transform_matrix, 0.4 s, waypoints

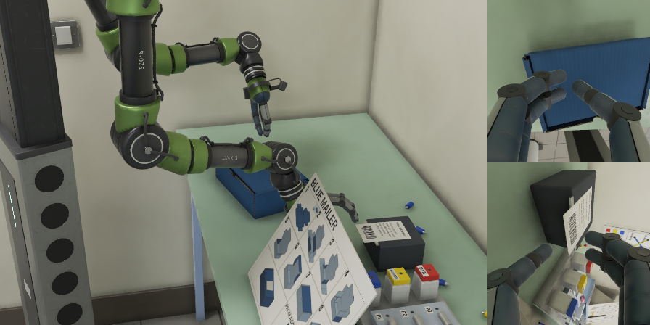R 495 -376 95, 67 -59 -44, 42 -19 89, 38, tips 0 -28 146, 12 27 146, -12 27 147. L 549 55 150, 6 -21 -98, -29 -94 18, 6, tips 0 12 145, 12 -11 147, -12 -10 147. Base. Camera -459 -1439 1043, 47 74 -48, 85 -53 0
right matrix: 0.608 0.419 0.674 0.495 0.784 -0.186 -0.592 -0.376 -0.123 0.889 -0.442 0.095; gripper: 0.038; thumb: 0.000 -0.028 0.146; index: 0.012 0.027 0.146; middle: -0.012 0.027 0.147
left matrix: 0.954 -0.293 0.057 0.549 -0.276 -0.939 -0.207 0.055 0.115 0.182 -0.977 0.150; gripper: 0.006; thumb: 0.000 0.012 0.145; index: 0.012 -0.011 0.147; middle: -0.012 -0.010 0.147
base: 0.000 0.000 0.000

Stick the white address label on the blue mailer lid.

right matrix: 0.610 0.411 0.678 0.503 0.783 -0.178 -0.596 -0.383 -0.125 0.894 -0.430 0.091; gripper: 0.036; thumb: 0.000 -0.027 0.146; index: 0.012 0.026 0.146; middle: -0.012 0.026 0.147
left matrix: 0.954 -0.294 0.060 0.549 -0.276 -0.939 -0.206 0.055 0.117 0.180 -0.977 0.150; gripper: 0.000; thumb: 0.000 0.006 0.145; index: 0.012 -0.005 0.147; middle: -0.012 -0.004 0.147
